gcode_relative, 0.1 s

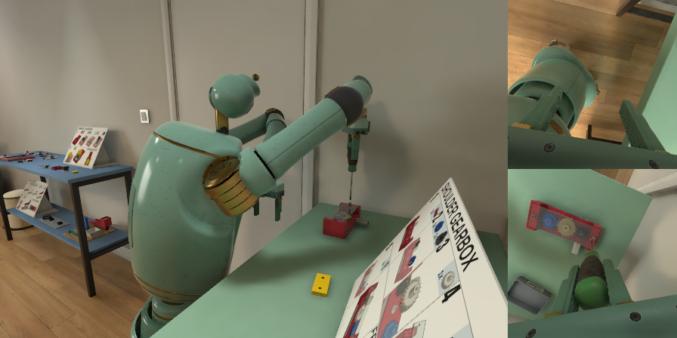R 589 -33 230, -1 1 -100, 28 96 1, 29. L 308 36 30, -1 1 -100, 63 -78 -1, 75. Base. Camera 12 -831 399, 27 94 -22, 96 -28 -2

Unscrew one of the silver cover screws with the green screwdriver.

T1 G91 G1 X-0.4 Y0.2 Z0.1 A0.0 B0.0 C-12.9 S20.1
